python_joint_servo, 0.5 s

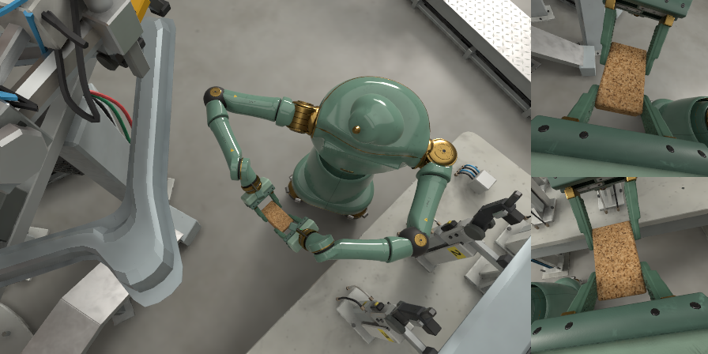R joints -15 93 40 132 -82 56 -43, 488 -241 233, 32 64 -69, 90 -44 1, 61. L joints 110 1 -84 74 -80 73 -71, 518 -182 235, -31 -66 -68, -90 43 0, 61. Torso joints 106. Camera 797 -168 1411, -34 -11 -93, -32 95 1
right.servo_j([-0.258, 1.620, 0.690, 2.303, -1.434, 0.973, -0.747])
right.gripper.move(0.061)
left.servo_j([1.925, 0.022, -1.464, 1.286, -1.389, 1.281, -1.239])
left.gripper.move(0.061)
torso.move(0.106)

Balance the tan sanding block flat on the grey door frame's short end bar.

right.servo_j([-0.245, 1.601, 0.697, 2.301, -1.435, 1.007, -0.764])
right.gripper.move(0.051)
left.servo_j([1.930, 0.033, -1.461, 1.294, -1.388, 1.281, -1.230])
left.gripper.move(0.090)
